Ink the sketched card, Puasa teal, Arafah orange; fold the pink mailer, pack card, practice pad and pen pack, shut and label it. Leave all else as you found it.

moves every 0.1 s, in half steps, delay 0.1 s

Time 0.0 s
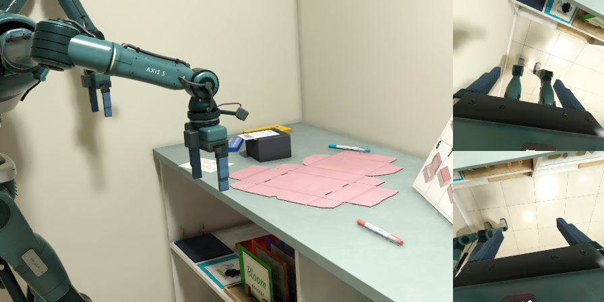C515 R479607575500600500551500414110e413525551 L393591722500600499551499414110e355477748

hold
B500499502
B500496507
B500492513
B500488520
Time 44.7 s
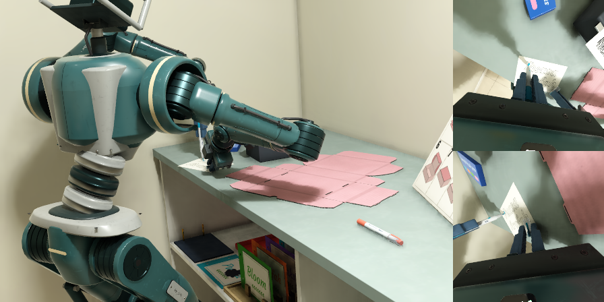C515 R473636710472567569526574438011e534597613 L465619741500600499574499433011e396534741

L497500500
hold
L500500500
L499500499
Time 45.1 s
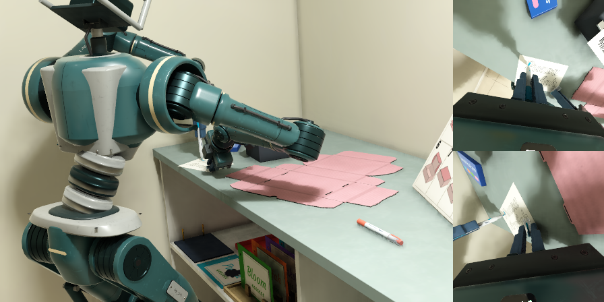C515 R473636710472567569526574438011e534597613 L465619741500600499574499433011e396534741

hold
hold
L499500499
hold
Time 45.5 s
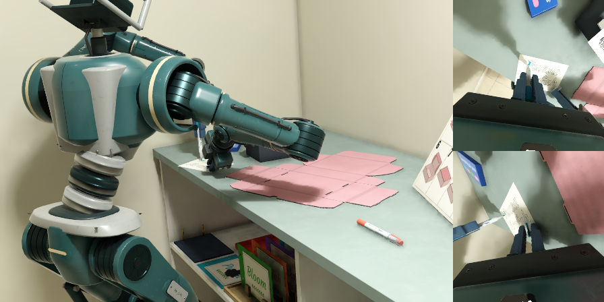C515 R473636710472567569526574438011e534597613 L464619740500600499574500433011e396534741

hold
L497500500
hold
L497502500
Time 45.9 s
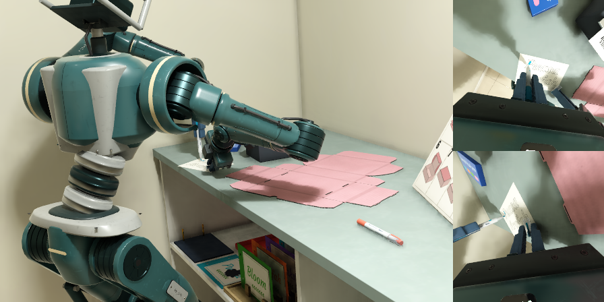C515 R473636710472567569526574438011e534597613 L464619740500600499574499433011e395534741

hold
hold
L497500500
hold
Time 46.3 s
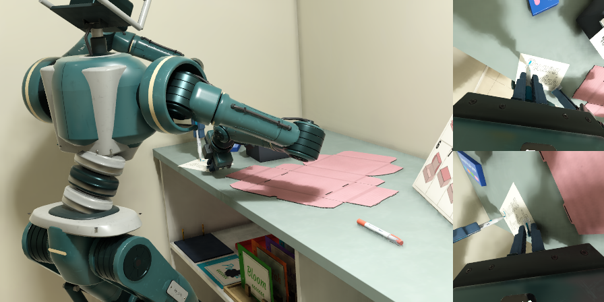C515 R473636710472567569526574438011e534597613 L464619740500600499574499433011e395534741

L497500500
L497500500
L497500500
hold
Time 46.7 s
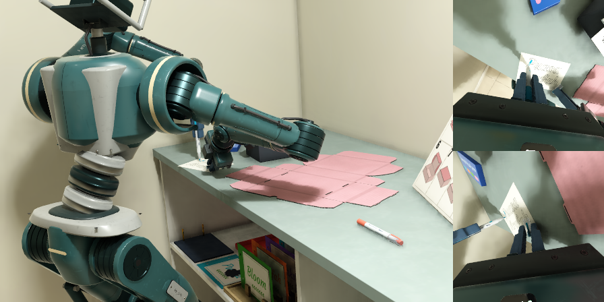C515 R473636710472567569526574438011e534597613 L463619740500600499574499433011e394533741

L497500500
hold
hold
L499500499
hold
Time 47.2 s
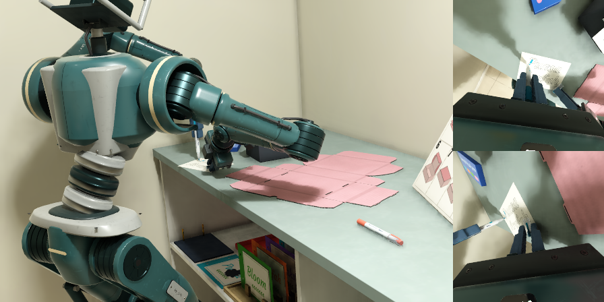C515 R473636710472567569526574438011e534597613 L462619740500600499574499433011e394533741

hold
hold
L503500503
L507498504
L513498505
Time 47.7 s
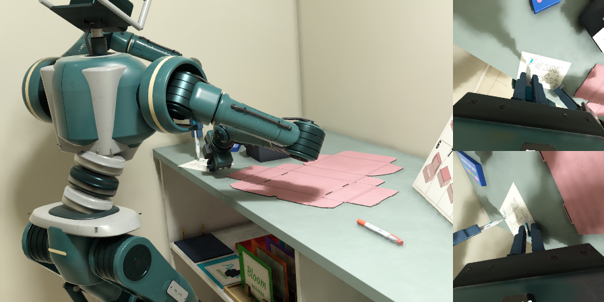C515 R473636710472567569526574438011e534597613 L462619740500600499574500433011e394533741

L514500503
L508502503
hold
L501504501
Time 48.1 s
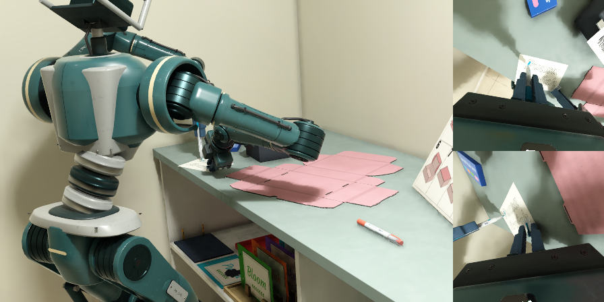C515 R473636710472567569526574438011e534597613 L464619740500600499574500433011e396534741

L500504500
hold
L497500500
L496500498
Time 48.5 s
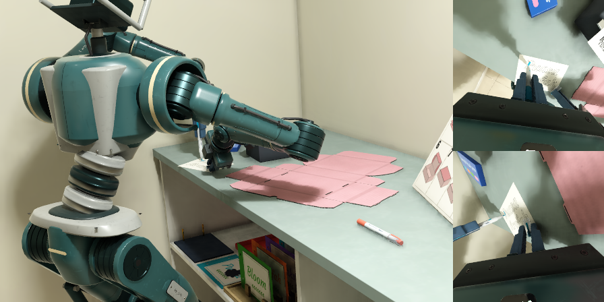C515 R473636710472567569526574438011e534597613 L464619740500600499574500433011e396534741

L496502498
L497502500
L497500500
L497502500
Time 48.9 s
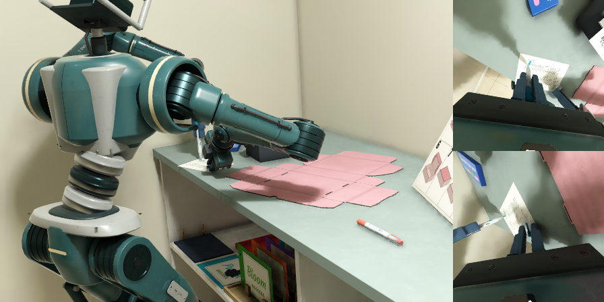C515 R473636710472567569526574438011e534597613 L464619740500600499574499433011e395534741

L497502500
L496502498
L496502498
hold
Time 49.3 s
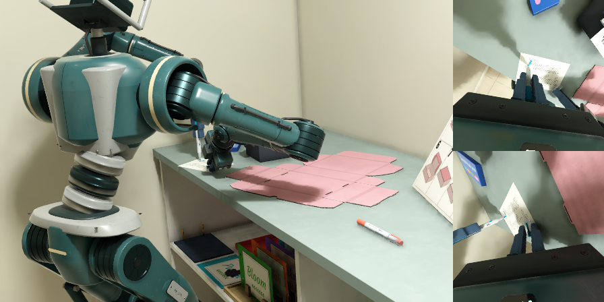C515 R473636710472567569526574438011e534597613 L463619740500600499574499433011e394534741

L497502500
L496502498
L496504498
L496502498
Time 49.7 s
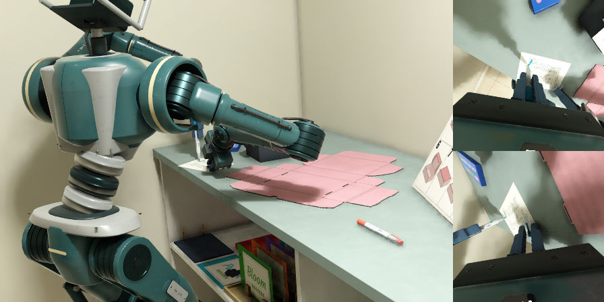C515 R473636710472567569526574438011e534597613 L462619740500600499574500433011e394534741

L496502498
L497502500
L496502501
hold
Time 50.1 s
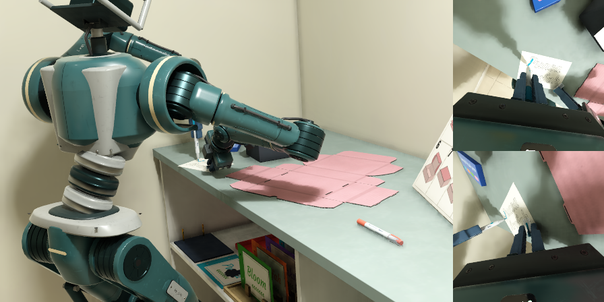C515 R473636710472567569526574438011e534597613 L462619739500600499574499433011e393534742

hold
L500498500
L501496501
L507494504
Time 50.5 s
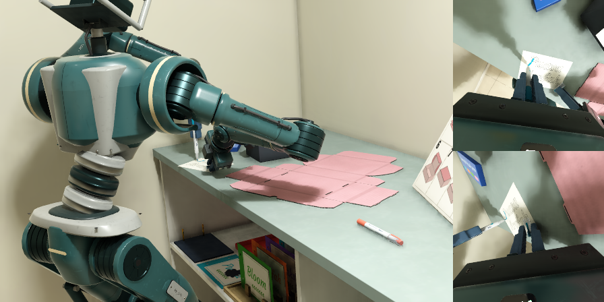C515 R473636710472567569526574438011e534597613 L461619739500600499574500433011e393533742

L513494507
L517496512
L519500515
L517502515
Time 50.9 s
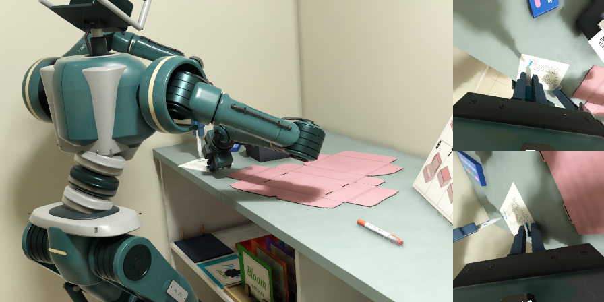C515 R473636710472567569526574438011e534597613 L464618742500600499574499433011e395535741

L512502510
L507504504
L503506500
hold
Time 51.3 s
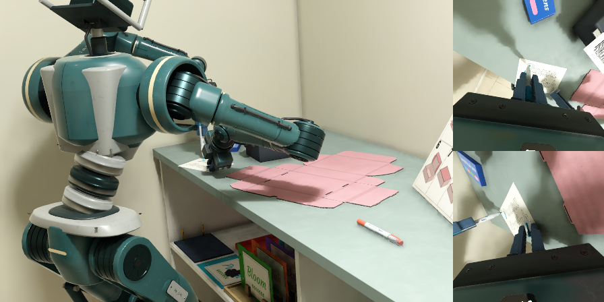C515 R473636710472567569526574438011e534597613 L466619743500600499574499433011e397536741

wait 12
L501500501
L503502503
L503504503
hold
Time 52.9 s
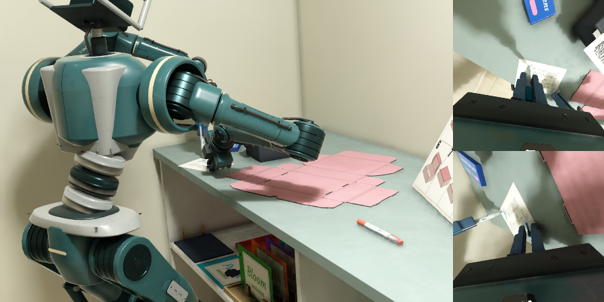C515 R473636710472567569526574438011e534597613 L466619743500600499574499433011e397536741

L500502503
L500504500
hold
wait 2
L503504500
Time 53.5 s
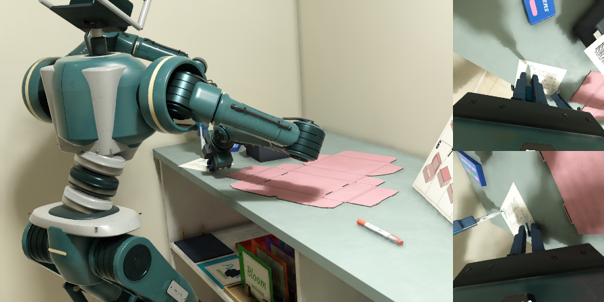C515 R473636710472567569526574438011e534597613 L467619743500600499574500433011e397536741

hold
L504502499
L504502499
L504502499
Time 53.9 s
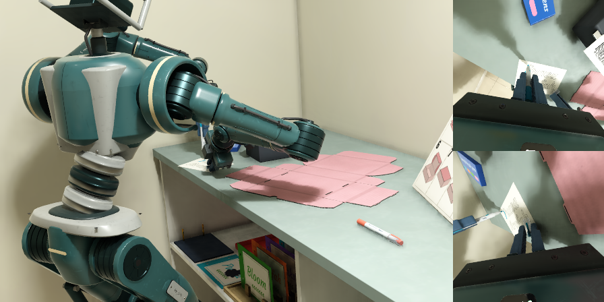C515 R473636710472567569526574438011e534597613 L467619743500600499574500433011e398537741

hold
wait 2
L503502500
L504502499
L506502497
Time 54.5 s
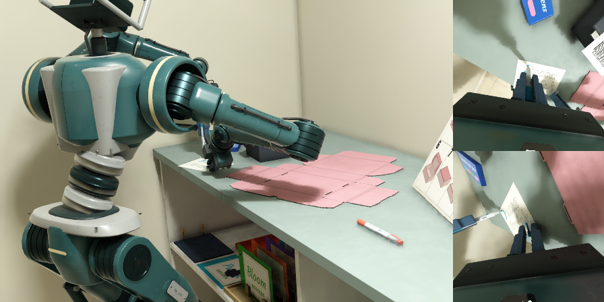C515 R473636710472567569526574438011e534597613 L468619743500600499574500433011e398537741

hold
Le503494497
L501502499
L503502497
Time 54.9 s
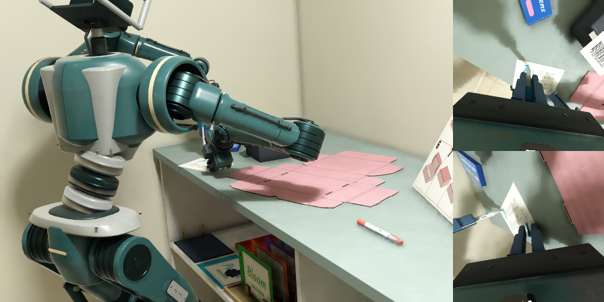C515 R473636710472567569526574438011e534597613 L468619743500600499574500433011e399536740

L503502497
hold
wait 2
L501502499
L503502497
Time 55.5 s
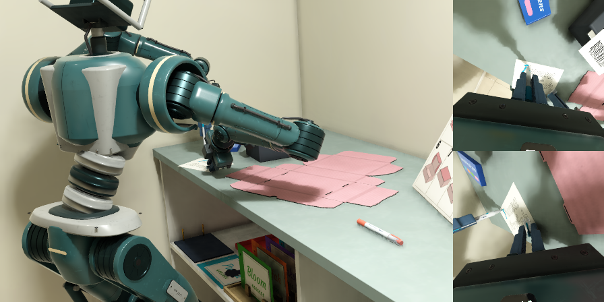C515 R473636710472567569526574438011e534597613 L469619742500600499574500433011e399536740

hold
L501502499
L503502497
L502502496
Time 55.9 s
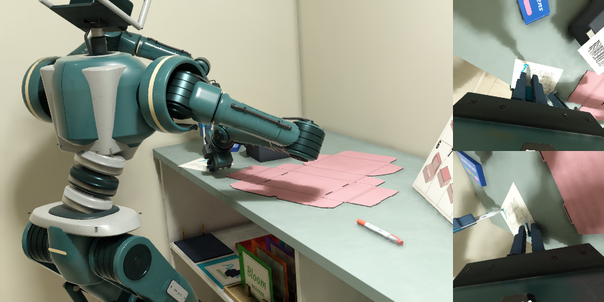C515 R473636710472567569526574438011e534597613 L469619741500600499574500433011e400536740

L502504496
hold
hold
hold
